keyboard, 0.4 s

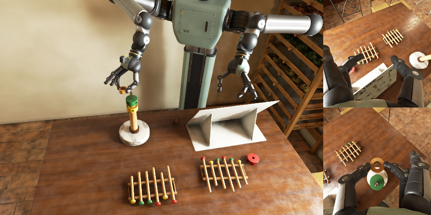R -159 670 846, -34 74 -58, -88 -4 47, 27, tips 0 -23 144, 23 81 144, 0 22 146, -23 78 145. L 305 634 788, -33 67 -66, -90 0 44, 66, tips 0 43 145, 23 -103 129, 0 -41 147, -23 -102 129. Base. Camera 1036, 1 68 73, 100 -2 0

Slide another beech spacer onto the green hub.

R> d19 f2 w27 e1 j1 x14 thumb 0 0 2 middle 0 0 -1
